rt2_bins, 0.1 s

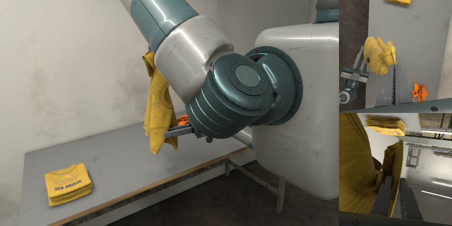R 629 74 238, 31 95 -7, -95 32 0, 17. L 682 74 596, 30 7 -95, 93 22 31, 2. Base. Camera -194 486 665, 83 -44 -34, -49 -87 -8

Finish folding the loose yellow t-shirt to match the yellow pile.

0 128 128 128 128 128 128 237 128 128 128 128 128 128 255 128 128 128
